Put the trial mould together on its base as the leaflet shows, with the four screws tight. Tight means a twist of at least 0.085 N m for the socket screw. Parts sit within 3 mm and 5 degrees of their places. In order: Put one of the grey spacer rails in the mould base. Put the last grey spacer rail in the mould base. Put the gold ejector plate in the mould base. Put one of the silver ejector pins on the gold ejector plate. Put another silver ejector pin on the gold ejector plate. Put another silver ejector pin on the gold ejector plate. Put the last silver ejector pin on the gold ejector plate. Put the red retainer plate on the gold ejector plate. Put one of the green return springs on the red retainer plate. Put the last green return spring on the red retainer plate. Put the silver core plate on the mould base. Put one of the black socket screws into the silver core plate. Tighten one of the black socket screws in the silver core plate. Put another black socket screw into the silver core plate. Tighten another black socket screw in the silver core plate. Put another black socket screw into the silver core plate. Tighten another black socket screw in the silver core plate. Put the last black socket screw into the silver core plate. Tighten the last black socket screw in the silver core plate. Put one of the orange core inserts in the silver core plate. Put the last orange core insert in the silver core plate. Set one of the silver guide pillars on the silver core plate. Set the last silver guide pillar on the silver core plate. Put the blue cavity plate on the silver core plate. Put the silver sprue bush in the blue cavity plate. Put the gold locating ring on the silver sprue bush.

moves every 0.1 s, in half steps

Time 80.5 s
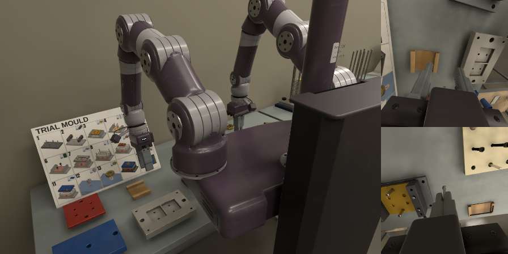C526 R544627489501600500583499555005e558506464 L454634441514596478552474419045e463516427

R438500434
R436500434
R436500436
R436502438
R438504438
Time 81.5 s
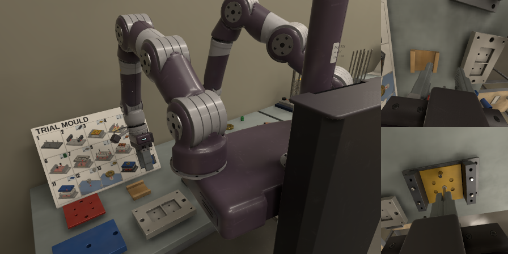C526 R513630461501600500583499555005e535508445 L454634441514596478552474419045e463516427

R463548465
R479550478
R494538491
R503522496
hold
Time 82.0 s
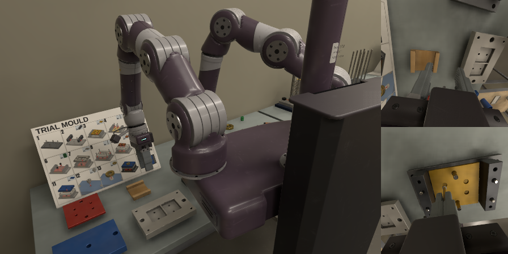C526 R508640456501600500583500555005e528516444 L454634441514596478552474419045e463516427

hold
hold
R502502498
R502508500
R502510500
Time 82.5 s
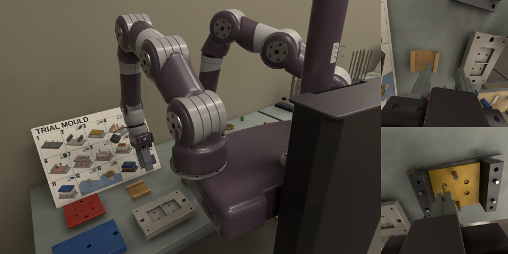C526 R508641456500600500583500555005e527517445 L454634441514596478552474419045e463516427

R502510500
hold
hold
hold
R502502498
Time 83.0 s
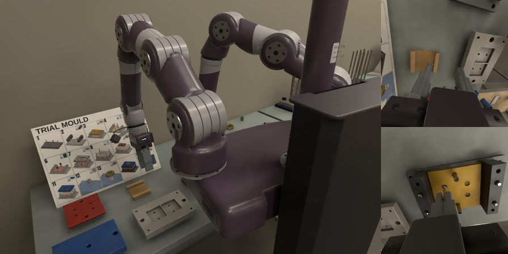C526 R508642456500600500583500555005e527519445 L454634441514596478552474419045e463516427

R502504498
R502504500
R502506500
R502506500
R502504498
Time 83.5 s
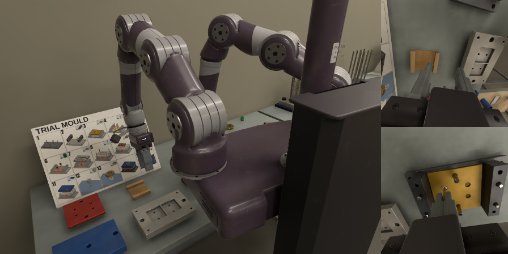C526 R508644456500600499583500555005e526520445 L454634441514596478552474419045e463516427

R502504498
hold
hold
R502504498500500500515
R504504499502500500513
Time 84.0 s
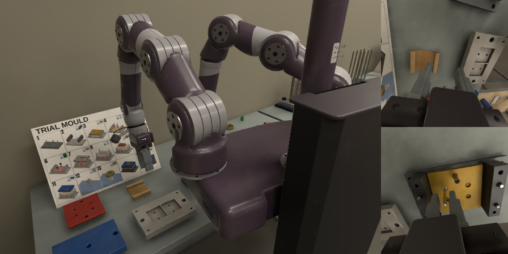C526 R508644456501600500583500555020e526520445 L454634441514596478552474419045e463516427

hold
hold
R502496498
hold
hold
hold
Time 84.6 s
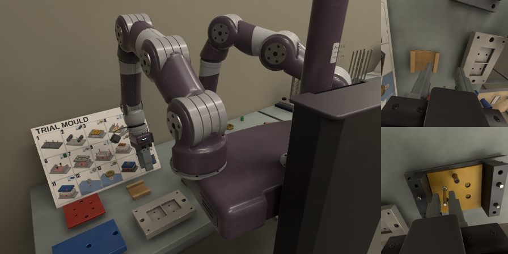C526 R508644456500600500583499555018e526520445 L454634441514596478552474419045e463516427

R504486501
R504474501
R502464498
R504462499
R520462516
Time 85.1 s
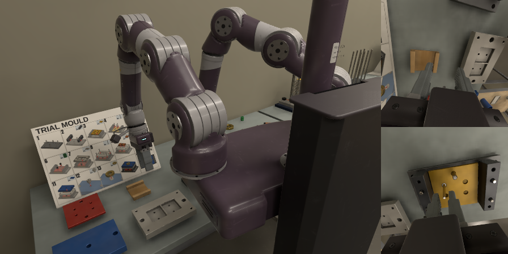C526 R508639456500600501583500555018e529515444 L454634441514596478552474419045e463516427

R539466533
R556478548
R565492556
R569500557
R571502557
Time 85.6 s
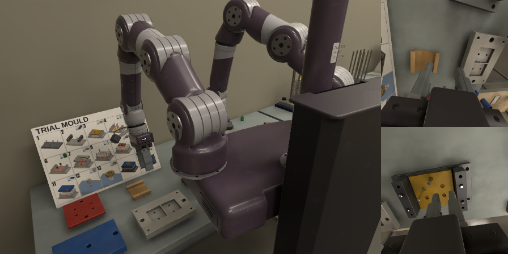C526 R522633469500600500583500555018e539510453 L454634441514596478552474419045e463516427

R571504557
R571506559
R569504559
R569502559
R569502561
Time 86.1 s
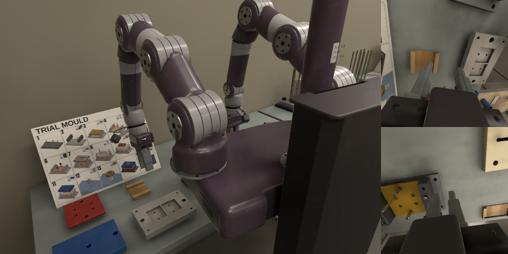C526 R540634484500600500583500555018e552511465 L454634441514596478552474419045e463516427

R569502561
R569502559
R569500559
R569500557
R567502556
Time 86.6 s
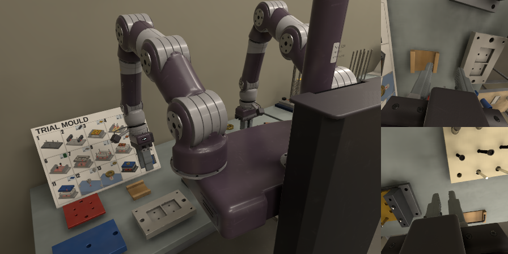C526 R557635500500600500583500555018e566513473 L454634441514596478552474419045e463516427

R567506556
R562508553
R549516543
R537522531
R525520519
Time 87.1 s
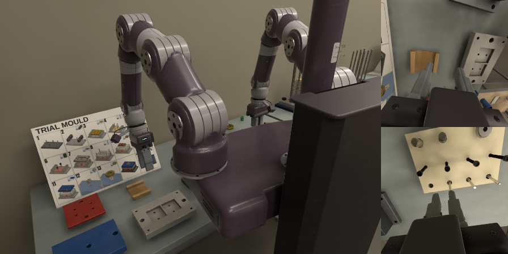C526 R571639512500600500583500555018e577520479 L454634441514596478552474419045e463516427

R515512509
R508504503
R502500500500500500500
hold
hold
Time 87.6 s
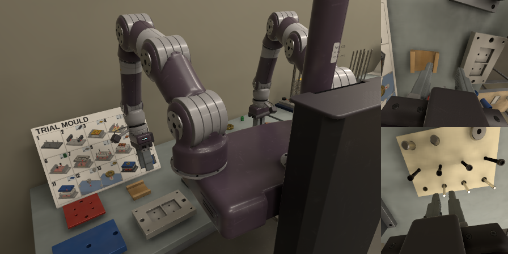C526 R573640514500600500583500555018e578522480 L454634441514596478552474419045e463516427

hold
hold
hold
R499498496
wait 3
R500512498
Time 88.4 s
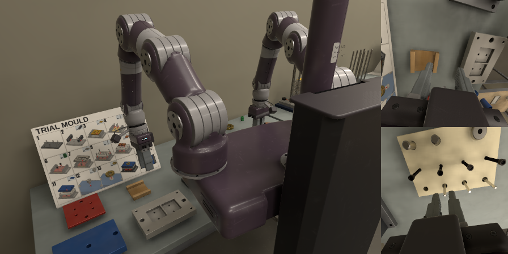C526 R573640514500600500583500555018e578521480 L454634441514596478552474419045e463516427

R501524496
R501530496
R500528500
R500518500
hold
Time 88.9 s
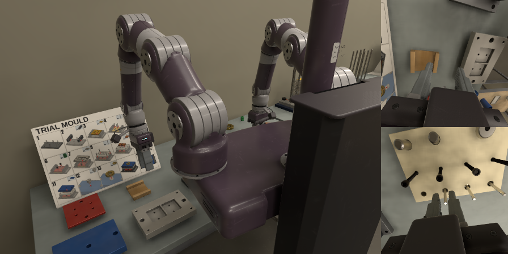C526 R573647514500600500583500555018e577527483 L454634441514596478552474419045e463516427

hold
hold
R500498498500500500496
hold
R500498498500500500496
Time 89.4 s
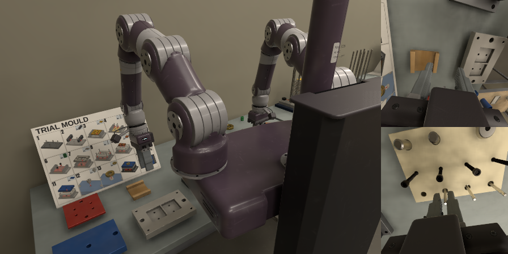C526 R573647514500600500583500555010e577527483 L454634441514596478552474419045e463516427

hold
R500498498500500500497
hold
R500498498500500500497
hold
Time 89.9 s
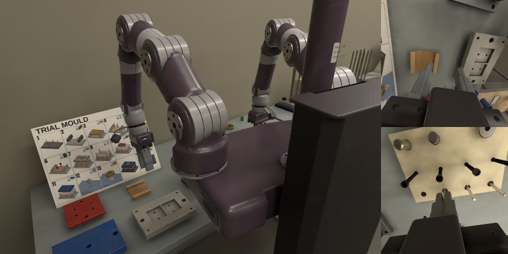C526 R573647514500600500583500555005e577527483 L454634441514596478552474419045e463516427

hold
R500498498500500500506
hold
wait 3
R501490496
R501478496
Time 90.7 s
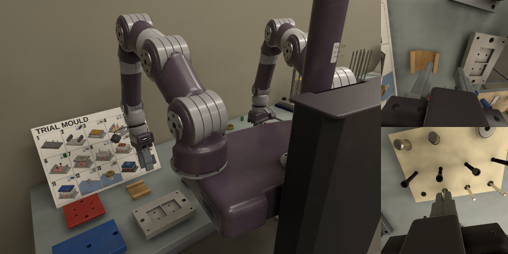C526 R573647514500600500583500555005e577527482 L454634441514596478552474419045e463516427

R500462498
R500450498
R497436493
R491428484
R471438467
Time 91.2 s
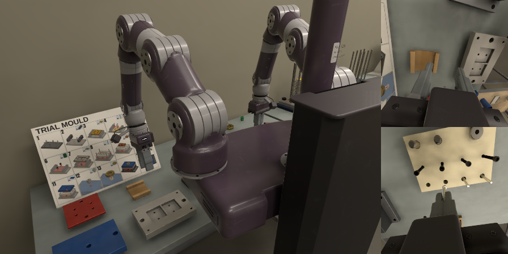C526 R572633512500600500583500555005e577515477 L454634441514596478552474419045e463516427

R453456445
R435476432
R426490424
R424500422
R427504420
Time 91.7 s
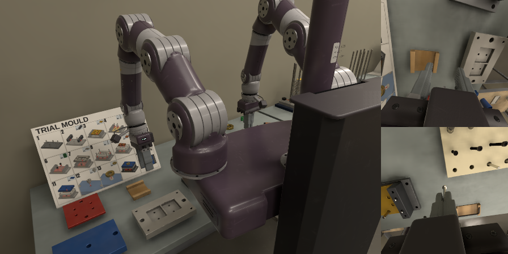C526 R556627496501600500583499555005e566506467 L454634441514596478552474419045e463516427

R427504420
R424502422
R420502421
R422502425
R434504438
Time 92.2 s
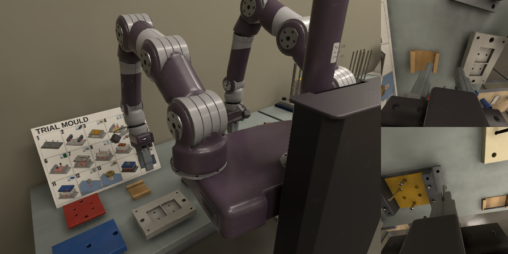C526 R536628476501600500583499555005e550505457 L454634441514596478552474419045e463516427

R450506451
R456504460
R458506462
R461522467
R464540471
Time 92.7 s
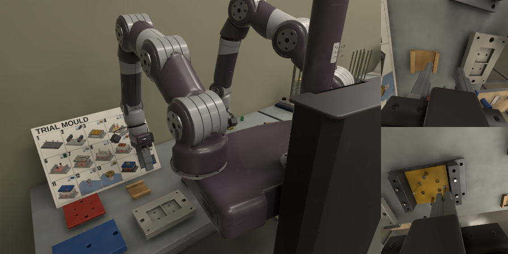C526 R523631465501600500583499555005e540507450 L454634441514596478552474419045e463516427

R479550482
R492548490
R498538498
R502524498e484520511 Le500502498
R502510498
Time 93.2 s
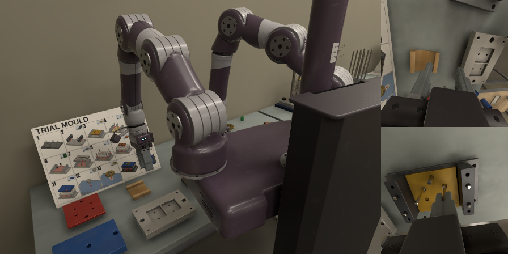C526 R520641463501600499583500555005e534516452 L454634441514596478552473419045e464516427

hold
hold
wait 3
R504498501
hold
hold
